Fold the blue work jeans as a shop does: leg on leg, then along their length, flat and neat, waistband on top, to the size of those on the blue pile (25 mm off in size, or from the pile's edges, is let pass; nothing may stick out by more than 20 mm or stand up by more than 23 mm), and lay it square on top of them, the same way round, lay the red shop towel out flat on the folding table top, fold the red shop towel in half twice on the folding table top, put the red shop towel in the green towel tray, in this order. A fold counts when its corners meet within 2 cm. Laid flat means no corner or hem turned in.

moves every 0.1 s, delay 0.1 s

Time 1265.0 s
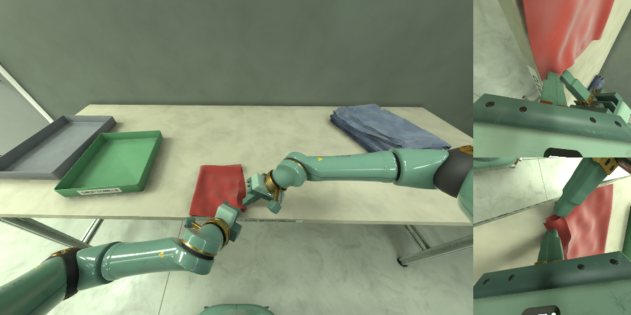C545 R509624319442582500419442499000e603553295 L505622311539563567532422555000e412601264 E500546

L496503496
L496503496
L496503496
L496503497
L496504497
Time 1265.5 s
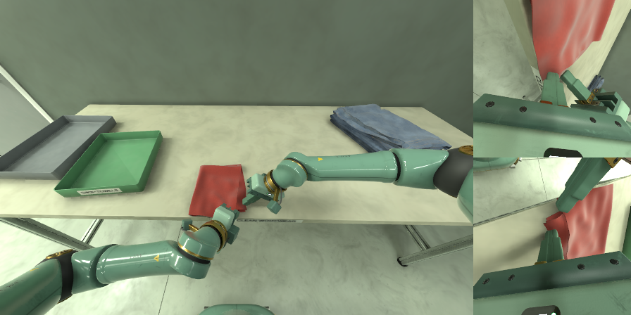C545 R509624319442581500419442499000e603553295 L503622309539563567531422555000e410601263 E500546

L496504496
L496504496
hold
hold
hold
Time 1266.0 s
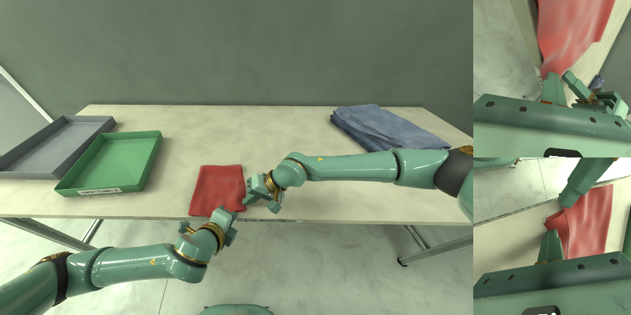C545 R509624319442581500419442499000e603553295 L502622308539563567531422554000e409601262 E500546

L499498498
L499493497499500501514
L499490497502500499507
L498492495505500497509
L496494491506500496500
L496495489507501495507
